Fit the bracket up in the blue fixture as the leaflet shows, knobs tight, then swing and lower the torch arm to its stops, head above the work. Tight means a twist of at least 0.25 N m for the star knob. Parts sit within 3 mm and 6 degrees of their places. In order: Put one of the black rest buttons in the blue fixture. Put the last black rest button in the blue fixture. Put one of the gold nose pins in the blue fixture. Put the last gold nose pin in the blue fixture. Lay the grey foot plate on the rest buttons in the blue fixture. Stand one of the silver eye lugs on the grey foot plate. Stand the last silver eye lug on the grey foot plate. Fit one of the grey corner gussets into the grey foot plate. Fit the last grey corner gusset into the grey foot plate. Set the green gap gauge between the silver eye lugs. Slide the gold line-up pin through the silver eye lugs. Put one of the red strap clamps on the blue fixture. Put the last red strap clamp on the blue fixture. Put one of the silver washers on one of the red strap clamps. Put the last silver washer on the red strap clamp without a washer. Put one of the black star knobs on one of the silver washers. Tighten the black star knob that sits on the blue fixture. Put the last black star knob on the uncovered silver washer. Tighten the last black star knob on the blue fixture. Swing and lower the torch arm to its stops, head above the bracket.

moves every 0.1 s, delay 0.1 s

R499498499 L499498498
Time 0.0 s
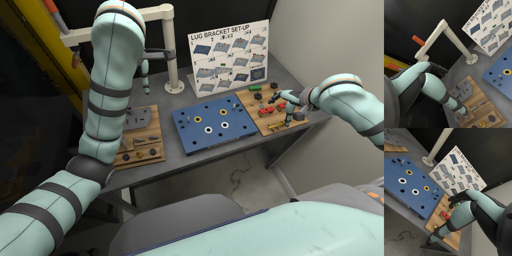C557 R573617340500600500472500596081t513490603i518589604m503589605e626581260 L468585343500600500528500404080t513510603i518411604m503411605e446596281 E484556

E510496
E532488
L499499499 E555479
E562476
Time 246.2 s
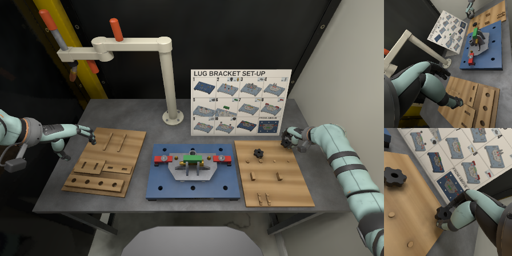C552 R602660356500600500473500596019t513517604i512560605m505538553e603608263 L422608315501600499436500423059t513497604i520425605m505424605e368534243 E500550

hold
hold
R499486499
R497472498
R490459497
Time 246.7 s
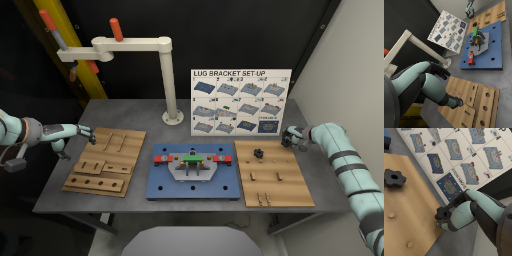C552 R602658356500600500473500596020t513517604i512560605m505538553e604608262 L422608315501600499436500423059t513497604i520425605m505424605e368534243 E500550

R480451496
R468452494e503497501
R457459492499500501500t501521494
R449468491
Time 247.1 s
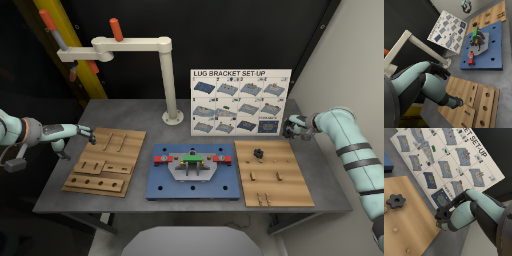C552 R594639355500600501473500596020t513517604i512560605m505538553e608606261 L422608315501600499436500423059t513497604i520425605m505424605e368534243 E500550

R444477490
R441485489e481510510
R440491489e475512511
R440495489e473512512
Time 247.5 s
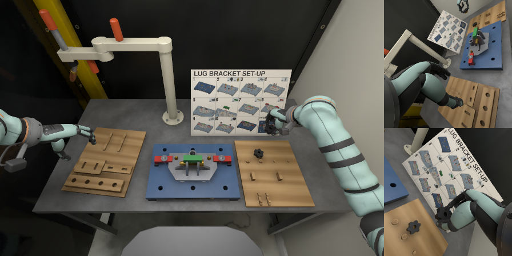C552 R570629350500600500474500596019t513517604i512560605m505538553e603608264 L422608315501600499436500423059t513497604i520425605m505424605e368534243 E500550

R440497489e470511512
R440498489t500520495
R440498489
R441498489
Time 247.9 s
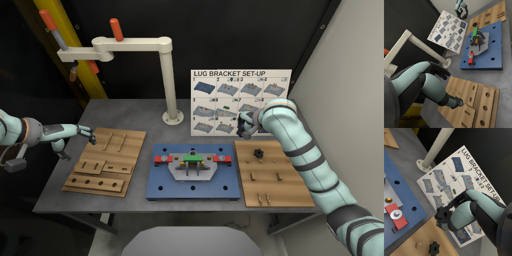C552 R543628346500600500474500596019t513517604i512560605m505538553e590613269 L422608315501600499436500423059t513497604i520425605m505424605e369534243 E500550

R441499489
R441498489e462502512
R441498489e469495518
R441498488e478486526
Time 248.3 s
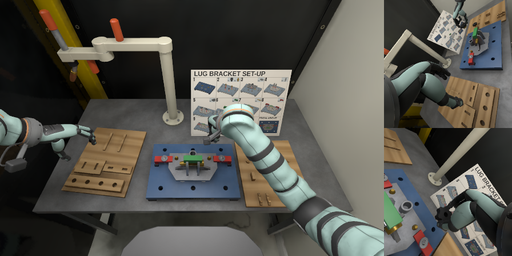C552 R516628341500600500474500596020t511517604i512560605m505538553e572616274 L422608315501600499436500423059t513497604i520425605m505424605e369534243 E500550

R441499488e481478533
R442502489e478473534
R445507490e470479523
R455518491e469490508
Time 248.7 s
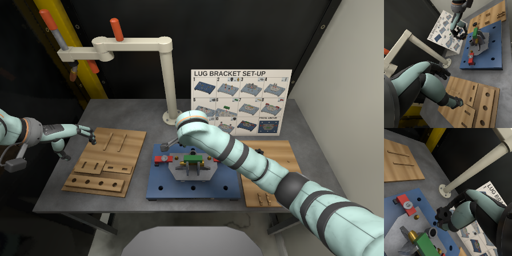C552 R489628337500600500474500596020t511517604i512560605m505538553e562607287 L422608315501600499436500423059t513497604i520425605m505424605e369534243 E500550

R466527493e476498500
R481525495e486501498
R494518497e496502497
R501511499e500501498
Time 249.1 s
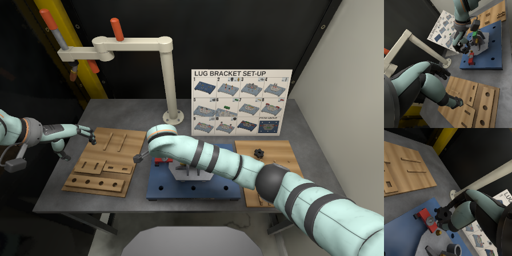C552 R474638334501600500474500596020t511517604i512560605m505538553e551604289 L422608315501600499436500423059t513497604i520425605m505424605e369533243 E500550

R502505500
hold
hold
R501499499
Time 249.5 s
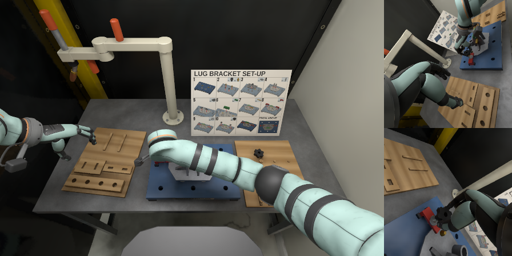C552 R473642334500600500473500596020t511517604i512560605m505538553e551605288 L422608315501600499436500423059t513497604i520425605m505424605e369534243 E500550

hold
hold
hold
hold
R502498499
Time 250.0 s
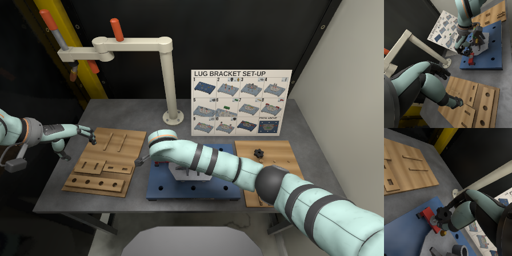C552 R473642334500600500473500596020t511517604i512560605m505538553e551605288 L422608315501600499436500423059t513497604i520425605m505424605e369534243 E500550

hold
Rt503521494
hold
hold
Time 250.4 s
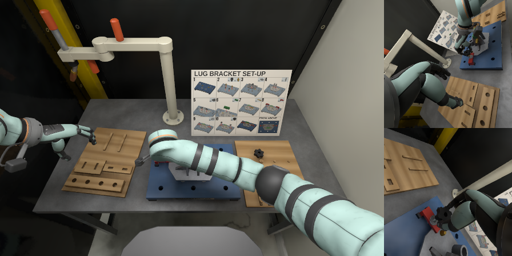C552 R473642334500600500473500596019t511517604i512560605m505538553e551605288 L422608315501600499436500423059t513497604i520425605m505424605e369534243 E500550

R502500499
R503503499
R502505499
R501506499
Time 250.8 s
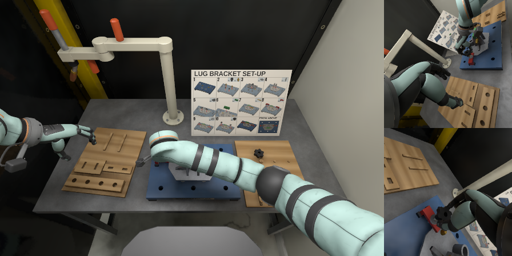C552 R474644334500600500473500596019t512517604i512560605m505538553e552605288 L422608315501600499436500423059t513497604i520425605m505424605e369534243 E500550

R501506499
R501505499
R501503499
R501501499
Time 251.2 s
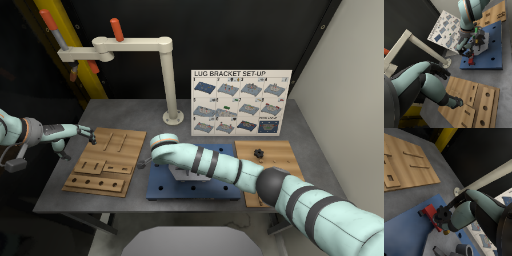C552 R474647334500600500473500596019t512517604i512560605m505538553e552606288 L422608315501600499436500423059t513497604i520425605m505424605e369534243 E500550

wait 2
Rt501510498i502490498
Rt499500500i500499500
Rt500499500i500501500
Rt500499500i500502500
Rt500499500i500502500
Rt500498500i500503500
R501499499t500492500i500508500m500499504
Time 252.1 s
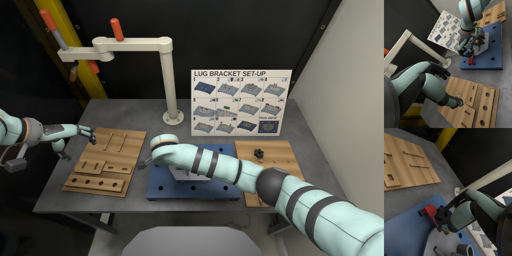C552 R474647334500600500473500596024t512514604i512563605m505538553e552606288 L422608315501600499436500423059t513497604i520425605m505424605e369534243 E500550

Rt501492500m500498506
Rt501495500m500499507
Ri501502500m500500506
hold
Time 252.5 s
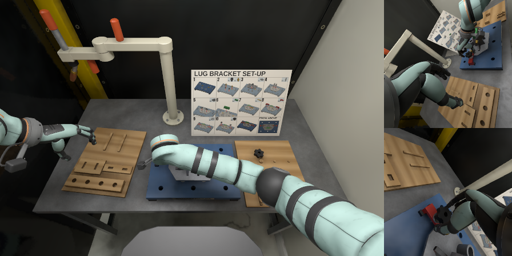C552 R474647334500600500473500596033t512508604i512570605m505536559e552606287 L422608315501600499436500423059t513497604i520425605m505424605e369534243 E500550

Rm500500503
R502498496t500496500i500505500
R505499491t500493500i500507500
R508499489i500507500
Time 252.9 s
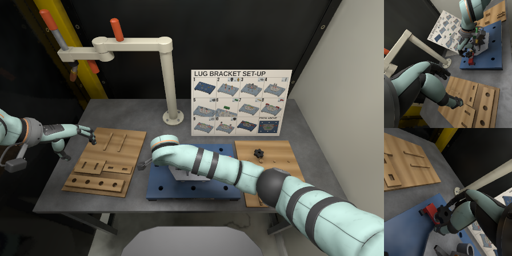C552 R474647333500600500473500596036t513506604i513572605m505537562e552606287 L422608315501600499436500423059t513497604i520425605m505424605e369534243 E500550

R509499490
R512499491
R515499489e514505496
R514499485i499496500e513505494
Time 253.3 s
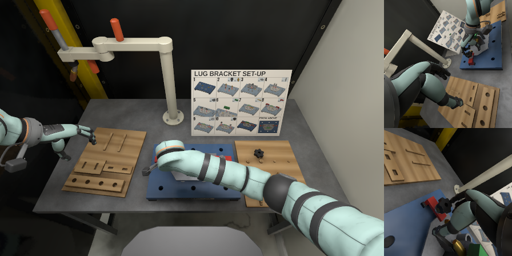C552 R479647329499600500473500596046t513501604i513582605m505536562e556609285 L422608315501600499436500423059t513497604i520425605m505424605e369534243 E500550

R508499481i500493501e507507491
R499499479i501492501e498507491
R490499481500500500500i502492502e490505493
R482499487i504493502e484501498
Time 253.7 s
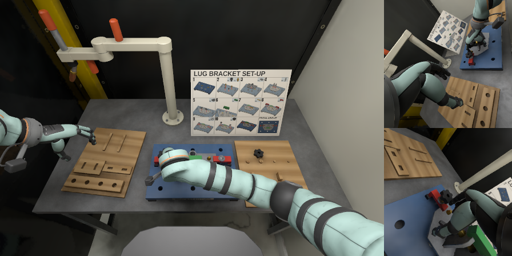C552 R481648322500600500474500597044t513501604i510578604m505536562e559612281 L422608315501600499436500423059t513497604i520425605m505424605e368533243 E500550

R478499497i504498501
R481499507i503502500
R488499515i502505500
R497499519i501508499
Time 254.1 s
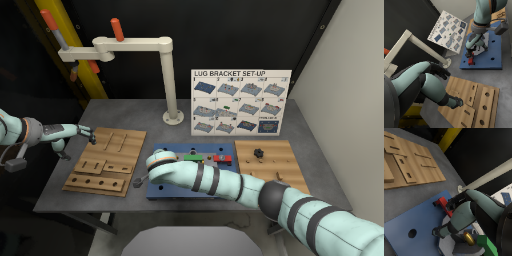C552 R473648322500600500474500597040t513501604i514569606m505536562e553611282 L422608315501600499436500423059t513497604i520425605m505424605e369534244 E500550

R507499520i500510499
R515499515i498510499
R522499508i496508499
R522498498
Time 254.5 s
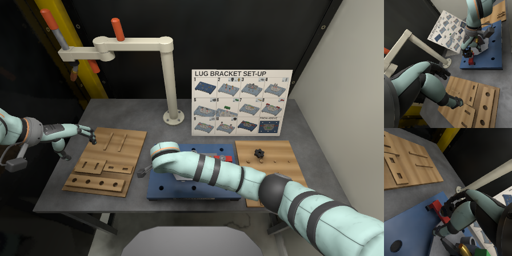C552 R476648329500600500473500596046t513501604i517582605m505536562e554609285 L423608315501600499436500423059t513497604i520425605m505424605e370534243 E500550

R518498489i496497500e515504496
R511499483i497494500
R501499480i498492501
R492499481i500491501
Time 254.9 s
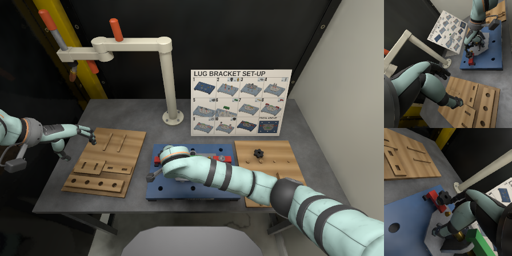C552 R481648324499600500474500597047t513501604i511584604m505536562e560611282 L422608315501600499436500423059t513497604i520425605m505424605e369533243 E500550

R485499485i503492502
R478499492i503494501
R479499504i503500501
R484499513i503504500
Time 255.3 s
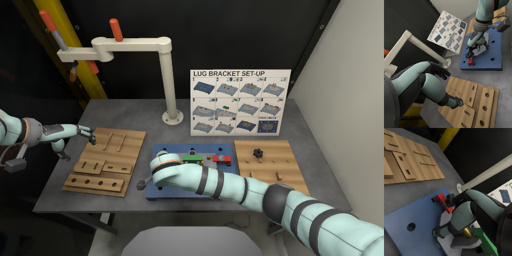C552 R475648320500600500474500597040t513501604i511570605m505536562e555613281 L422608315501600499436500423059t513497604i520425605m505424605e368534244 E500550

R493499519i502507500
R504499520i501510500
R513499518i499511499e508493510
R520499512i498510499e514496507
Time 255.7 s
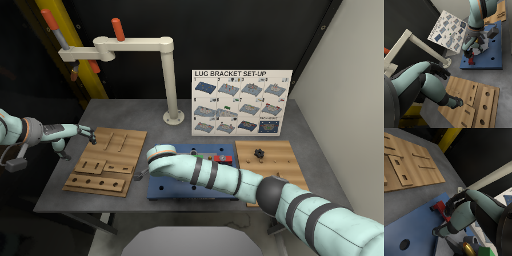C552 R473648327499600499473500596042t513501604i517575606m505536562e553610284 L423608315501600499436500423059t513497604i520425605m505424605e370534244 E500550

R523499502i497504499
R519499492i497499500
R513498485i497495500
R505498480i497493501
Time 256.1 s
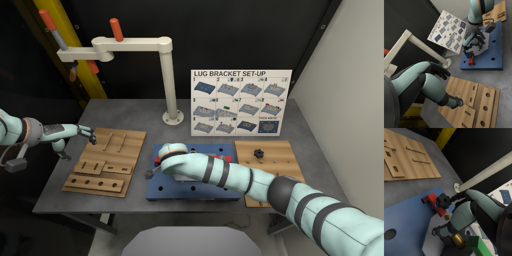C552 R481648327499600500474500596048t513501604i514586604m505536562e559610283 L422608315501600499436500423059t513497604i520425605m505424605e369534243 E500550

R495499480i498491501
R487499484i501491502
R480499490500499500500i503492502
R477499499i503498501
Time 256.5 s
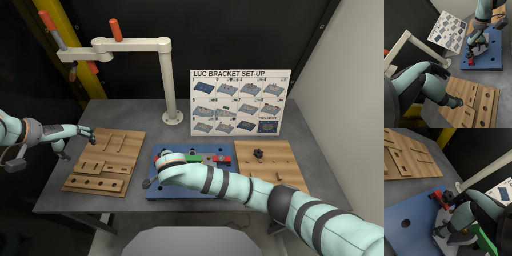C552 R478648320499600500475500597042t513501604i510574605m505536562e557613280 L422608315500600499436500423059t513497604i520425605m505424605e368534244 E500550

R481499510i503503500e484491511
R489499517i502506500e490489513
R500499520i501509499e497490511
R510499519i499511499e505493509
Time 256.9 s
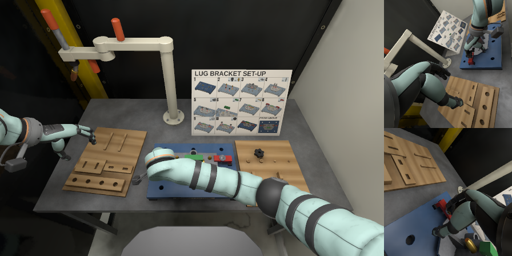C552 R473648324500600500474500596040t513501604i515569606m505536562e552610283 L422608315501600499436500423059t513497604i520425605m505424605e370534244 E500550

R518499515i499512499
R519499509i497507499
R510498502i497501499
R503498499i497498500
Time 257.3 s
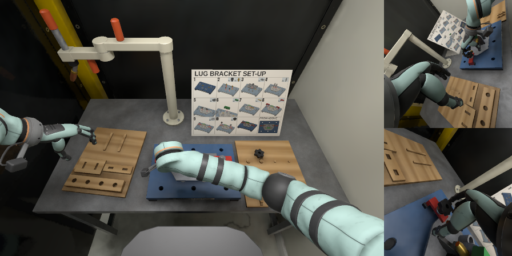C552 R477648329500600500473500596047t513501604i515583605m505537562e556609285 L422608315501600499436500423059t513497604i520425605m505424605e369534243 E500550

Ri498496500
hold
Ri500495501
R502499498
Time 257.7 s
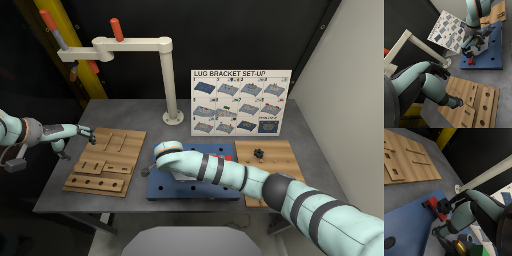C552 R477648329500600500474500596046t513501604i512580605m505536562e556609285 L422608315501600499436500423059t513497604i520425605m505424605e369534243 E500550

R509499494i501496501
R515499489i501495501
R511499483i500493501
R504499479i500491501
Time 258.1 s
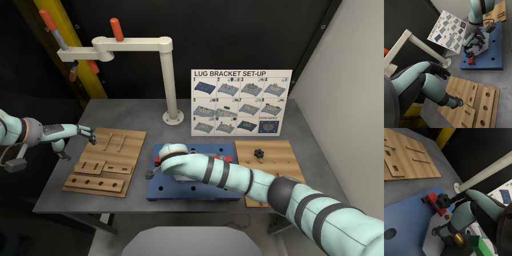C552 R481648326500600500474500597046t513501604i512582605m505536562e559610283 L422608315501600499436500423059t513497604i520425605m505424605e369534243 E500550

R494499480i502491501
R485499484i503492501
R480499493i504497501e483497502
R480499503i503502501e482493507
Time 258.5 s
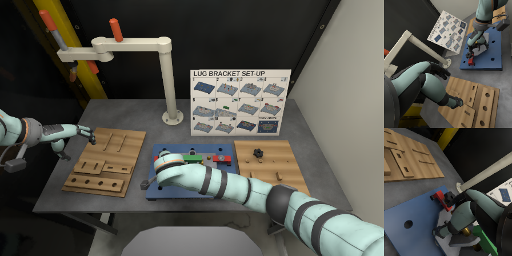C552 R477648320500600500474500597040t513501604i512570605m505536562e557613280 L422608315501600499436500423059t513497604i520425605m505424605e368533244 E500550

R486499512i502504500e486492509
R494499517i501507500e492491510
R504498518i500507499
R513498517i500509499
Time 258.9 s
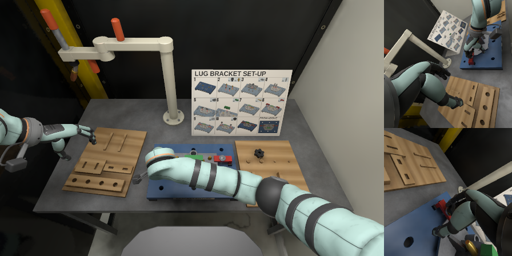C552 R472649325500600500473500596040t513501604i516571606m505536562e552610283 L422608315501600499436500423059t513497604i520425605m505424605e370534244 E500550

R520499511i497508499
R524499502i495504499
R521499491i495499500
R514498484i496495500
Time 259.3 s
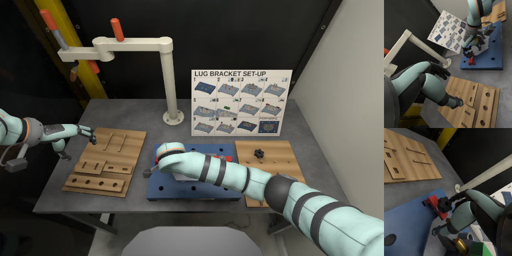C552 R480649328500600500473500596048t513501604i515585604m505536562e557609284 L422608315501600499436500423059t513497604i520425605m505424605e369534243 E500550

R504498480i498493501
R496499478i499491501e497506493
R492498480i502491502
R491498483
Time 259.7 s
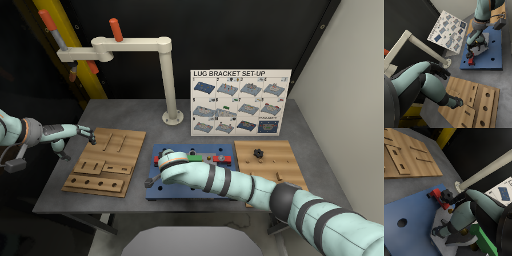C552 R480649321500600500474500597045t513501604i510579604m505537562e559612280 L422608315501600499436500423059t513497604i520425605m505424605e368533243 E500550

R495498491i503497501
Ri501501500
Ri501503500
R502499499
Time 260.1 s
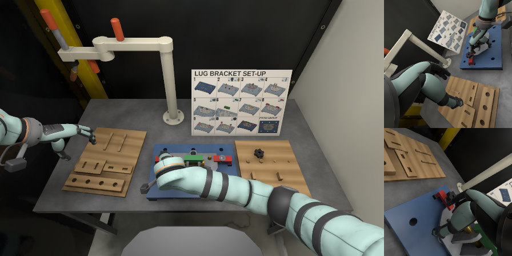C552 R479648318500600500474500597043t513501604i512575606m505536562e559614279 L422608315501600499436500423059t513497604i520425605m505424605e369534244 E500550

hold
hold
hold
R500499499
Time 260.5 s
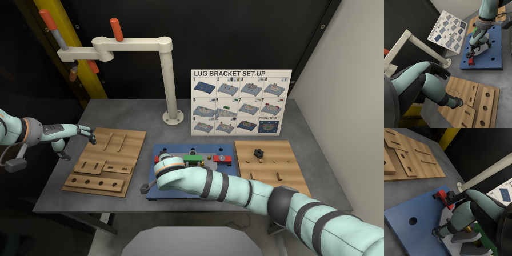C552 R479649318500600500474500596044t513501604i513578606m505536562e558614279 L422608315501600499436500423059t513497604i520425605m505424605e369534243 E500550

R500499499
hold
hold
R510498504
R518498511
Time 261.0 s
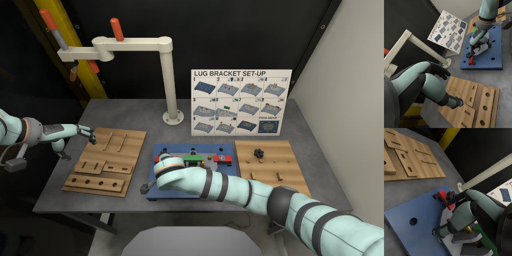C552 R479649318500600500474500596044t513501604i513578606m505537562e558614279 L422608315501600499436500423059t513497604i520425605m505424605e369534243 E500550

R515498518
R507498524
R497499523e493488515
R487498520t500502500i500499500
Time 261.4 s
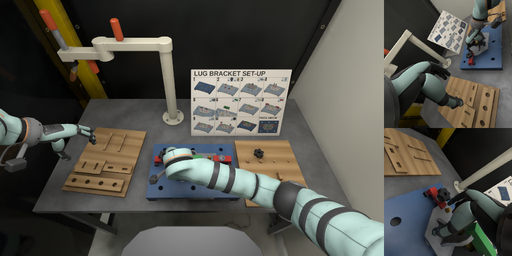C552 R484648326500600500474500596044t513501604i513578606m505537562e562611282 L422608315501600499436500423059t513497604i520425605m505424605e369534244 E500550

R479498516t500504500i500497500
R477498511501497500500t500513500i500489500m500500498
R485498505501481500500t500504500i500497500m499500500
R496498500500465501500
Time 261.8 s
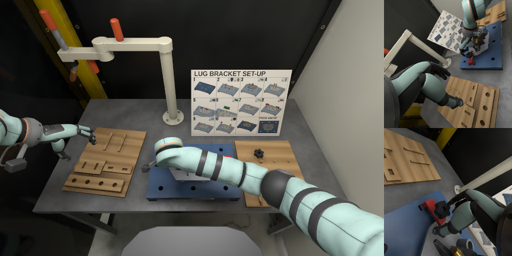C552 R476649333501600500472500596038t513505604i513574606m505537562e554607287 L422608315501600499436500423059t513497604i520425605m505424605e369534243 E500550

R502499499499457501500t501512499i501488499m500500499
R503499499499455501500t500499500i500499500m500500501e522471525
R503498499500455501500i500501500
R501498499500459501500m500500501
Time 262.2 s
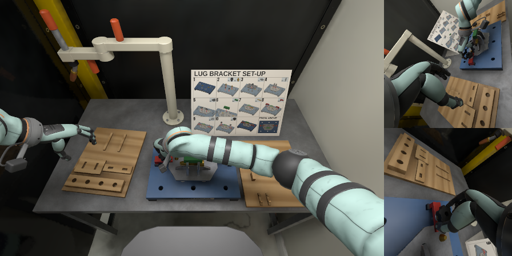C552 R474649333501600500422500563025t513514604i513565606m505537561e562597297 L422608315501600499436500423059t513497604i520425605m505424605e369534243 E500550

R500497500499475501500
hold
hold
Rt500503500i500499500
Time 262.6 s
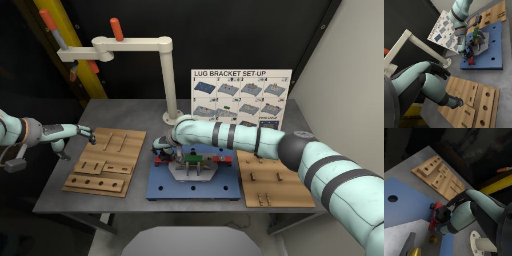C552 R474648333500600500404500529034t513507604i513571606m505536562e564589302 L422608315501600499436500423059t513497604i520425605m505424605e369533243 E500550

Rt500506500i500497500
hold
Rt500505500i500497500
Rt500504500i500496500
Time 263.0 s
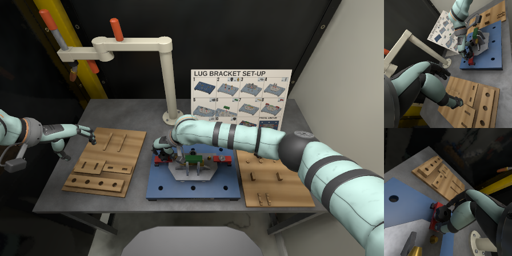C552 R474648333500600500404500529029t513511605i513569606m505536562e563589302 L422608315501600499436500423059t513497604i520425605m505424605e369533243 E500550

Rt500504500i500495500
hold
Rt500504500i500494500
Rt500504500i500494500
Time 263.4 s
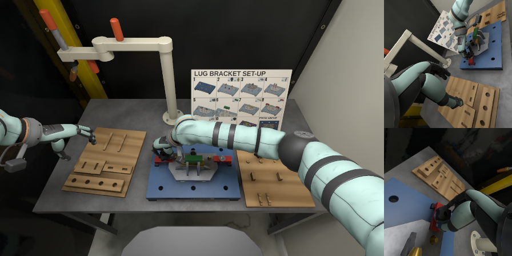C552 R474648333500600500404500529023t513515605i513565606m505536562e564589302 L422608315501600499436500423059t513497604i520425605m505424605e369533243 E500550

Rt500501500i500494500
Rt501513497i501485496m500500499
Rt503528491i504472490m500500497
R502499499501503500500t504539483i506462482
R502499498500519500500i505464482m500500497
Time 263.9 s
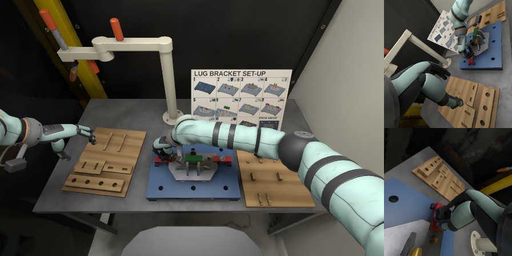C552 R474648333500600500404500529019t513518604i513561605m505536561e564589302 L422608315501600499436500423059t513497604i520425605m505424605e369533243 E500550

R501499497500538500500i504462481m500500497
R501498498500547500500t506537483
R501498499501548500500t508537483m500500497
R501499500501548500500
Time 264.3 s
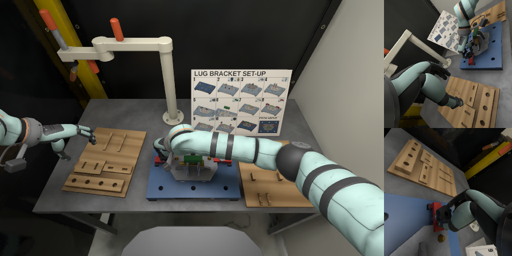C552 R474648333500600499428501570017t509519604i514561605m505537558e562596297 L422608315501600499436500423059t513497604i520425605m505424605e369533243 E500550

R502498500501549500500
R502498499501549499500t509538483m500500498e457515476
R502498499501545499500e460500489
R502498499501528499500
